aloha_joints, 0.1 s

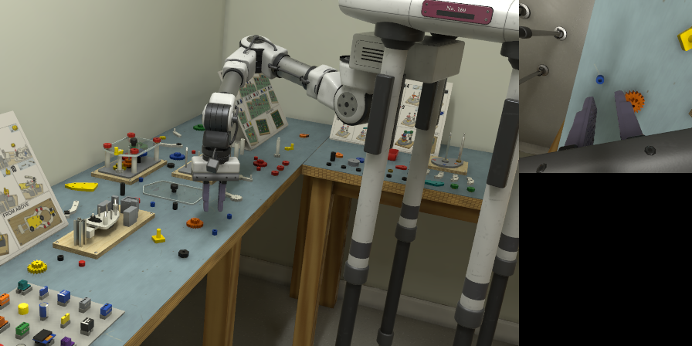R joints 12 101 -103 131 -89 73 -19, 463 283 73, -1 0 -100, 69 72 -1, 24. Torso joints 678. Base. Camera -372 1383 661, 51 -79 -34, -82 -57 9
[0.206, 1.759, -1.790, 2.283, -1.560, 1.278, -0.327, 0.22, 0.678, 0.000, 0.000, 0.000]

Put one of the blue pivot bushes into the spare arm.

[0.202, 1.740, -1.830, 2.294, -1.600, 1.263, -0.283, 0.22, 0.678, 0.000, 0.000, 0.000]
